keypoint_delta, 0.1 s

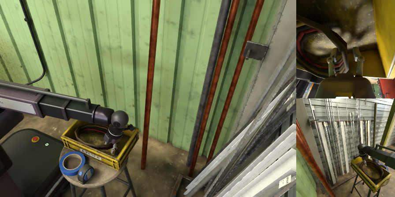R -165 942 675, -29 96 -3, 62 17 -77, 38. Camera 1611, 1 68 73, 100 -1 0

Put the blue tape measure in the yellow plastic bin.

R500494500
